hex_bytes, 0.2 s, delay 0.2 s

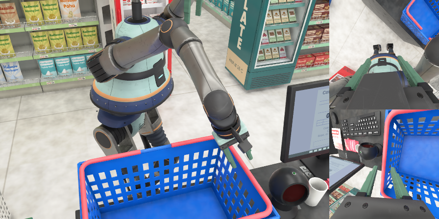R 217 596 562, 40 91 11, -88 42 -24, 39. L 95 323 949, 0 100 0, -48 0 -88, 80. Camera 874, 0 60 80, 100 0 0

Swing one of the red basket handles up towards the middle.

80080080080080080082A800800800800800800000
